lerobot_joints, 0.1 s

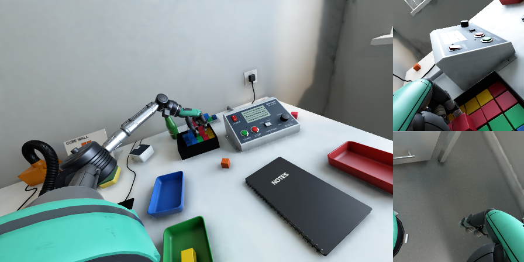R joints 51 109 -111 140 -17 -32 97, 168 -340 517, -33 0 -94, 94 0 -33, 96, tips 15 -12 123, 21 106 124, 4 106 125, -13 107 122, -28 104 102. L joints 73 82 -43 70 119 -70 -54, 578 523 803, 9 -11 -99, -80 58 -14, 12, tips 15 -28 125, 15 -65 126, 6 -44 74, -10 -40 66, -22 -39 59. Torso joints 79. Base. Head 48 15. Camera 232 69 1119, 51 72 -48, 69 -67 -28
{"right_j1.pos": 50.9, "right_j2.pos": 108.8, "right_j3.pos": -111.5, "right_j4.pos": 140.0, "right_j5.pos": -16.6, "right_j6.pos": -32.3, "right_j7.pos": 97.3, "right_grip.pos": 100, "right_thumb_x.pos": 15.0, "right_thumb_y.pos": -12.0, "right_thumb_z.pos": 123.1, "right_index_x.pos": 21.1, "right_index_y.pos": 105.7, "right_index_z.pos": 124.2, "right_middle_x.pos": 4.0, "right_middle_y.pos": 106.2, "right_middle_z.pos": 125.3, "right_ring_x.pos": -12.5, "right_ring_y.pos": 106.7, "right_ring_z.pos": 121.6, "right_little_x.pos": -28.2, "right_little_y.pos": 104.4, "right_little_z.pos": 102.2, "left_j1.pos": 73.0, "left_j2.pos": 82.0, "left_j3.pos": -42.6, "left_j4.pos": 70.2, "left_j5.pos": 118.9, "left_j6.pos": -69.7, "left_j7.pos": -54.2, "left_grip.pos": 12, "left_thumb_x.pos": 15.1, "left_thumb_y.pos": -27.7, "left_thumb_z.pos": 124.6, "left_index_x.pos": 15.1, "left_index_y.pos": -65.3, "left_index_z.pos": 125.5, "left_middle_x.pos": 6.4, "left_middle_y.pos": -43.6, "left_middle_z.pos": 74.0, "left_ring_x.pos": -10.1, "left_ring_y.pos": -40.4, "left_ring_z.pos": 65.8, "left_little_x.pos": -21.6, "left_little_y.pos": -39.3, "left_little_z.pos": 59.5, "t1.pos": 78.8, "forward.pos": 0.0, "left.pos": 0.0, "turn_left.pos": 0.0, "pan.pos": 47.9, "tilt.pos": 15.0}

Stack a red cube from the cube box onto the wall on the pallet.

{"right_j1.pos": 50.9, "right_j2.pos": 108.8, "right_j3.pos": -111.5, "right_j4.pos": 140.0, "right_j5.pos": -16.7, "right_j6.pos": -32.3, "right_j7.pos": 97.3, "right_grip.pos": 100, "right_thumb_x.pos": 14.9, "right_thumb_y.pos": -11.9, "right_thumb_z.pos": 123.1, "right_index_x.pos": 21.1, "right_index_y.pos": 105.6, "right_index_z.pos": 124.3, "right_middle_x.pos": 3.9, "right_middle_y.pos": 106.2, "right_middle_z.pos": 125.3, "right_ring_x.pos": -12.6, "right_ring_y.pos": 106.7, "right_ring_z.pos": 121.6, "right_little_x.pos": -28.2, "right_little_y.pos": 104.3, "right_little_z.pos": 102.2, "left_j1.pos": 73.0, "left_j2.pos": 82.0, "left_j3.pos": -42.6, "left_j4.pos": 70.2, "left_j5.pos": 118.9, "left_j6.pos": -69.7, "left_j7.pos": -54.2, "left_grip.pos": 0, "left_thumb_x.pos": 16.2, "left_thumb_y.pos": -42.3, "left_thumb_z.pos": 120.6, "left_index_x.pos": 16.9, "left_index_y.pos": -52.8, "left_index_z.pos": 121.8, "left_middle_x.pos": 6.4, "left_middle_y.pos": -43.6, "left_middle_z.pos": 71.1, "left_ring_x.pos": -10.1, "left_ring_y.pos": -40.4, "left_ring_z.pos": 62.9, "left_little_x.pos": -20.6, "left_little_y.pos": -39.3, "left_little_z.pos": 57.5, "t1.pos": 78.8, "forward.pos": -0.1, "left.pos": 0.2, "turn_left.pos": 0.0, "pan.pos": 47.8, "tilt.pos": 15.1}
